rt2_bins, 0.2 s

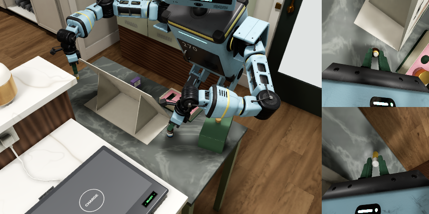R 562 -490 58, 0 0 -100, -43 -90 0, 18. L 546 170 65, 13 -33 -94, -93 -36 0, 18. Base. Camera 1226 692 1022, -54 -46 -70, -65 76 0

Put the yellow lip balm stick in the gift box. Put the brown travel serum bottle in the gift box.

0 128 128 128 128 128 128 224 128 128 128 128 128 128 224 128 128 128
